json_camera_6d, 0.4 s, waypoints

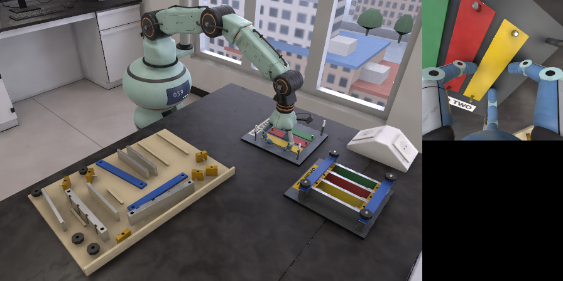R 257 10 1213, 3 79 61, -65 48 -59, 58, tips 0 -37 139, 32 18 139, -32 18 139. Base. Camera 733, 0 -82 -58
{"arm": {"position": [0.257, 0.010, 1.213], "rotation": [0.762, 0.381, -0.523, -0.647, 0.482, -0.592], "gripper": 0.058, "thumb": [0.000, -0.037, 0.139], "index": [0.032, 0.018, 0.139], "middle": [-0.032, 0.018, 0.139]}, "base": [0.000, 0.000, 0.000]}

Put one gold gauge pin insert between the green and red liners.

{"arm": {"position": [0.258, 0.007, 1.211], "rotation": [0.762, 0.381, -0.523, -0.647, 0.482, -0.592], "gripper": 0.058, "thumb": [0.000, -0.037, 0.138], "index": [0.033, 0.019, 0.139], "middle": [-0.032, 0.018, 0.138]}, "base": [-0.001, 0.000, 0.000]}
